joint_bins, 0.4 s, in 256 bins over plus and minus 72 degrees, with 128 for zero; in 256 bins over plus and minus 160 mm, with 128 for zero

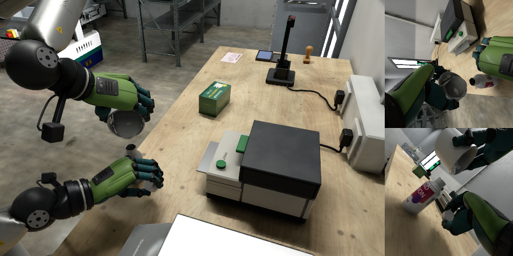R joints 40 17 -60 94 26 -21 4, 574 134 53, 51 47 -72, 30 69 66, 22, tips 15 29 124, 22 65 125, 4 66 125, -12 60 121, -27 62 109. L joints 116 23 -121 108 79 -104 95, 494 196 174, -28 48 -83, -87 -50 0, 70, tips 14 -8 125, 21 -92 126, 4 -92 126, -12 -91 122, -27 -93 108. Camera 804 -209 502, -28 75 -59, 94 34 -1

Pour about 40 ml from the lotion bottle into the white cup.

128 128 128 128 128 128 128 17 128 128 128 128 128 128 128 128 128 128 128 128 128 128 128 128 128 128 128 128 128 128 145 128 128 128 128 128 128 128 128 128 128 128 128 128 128 128
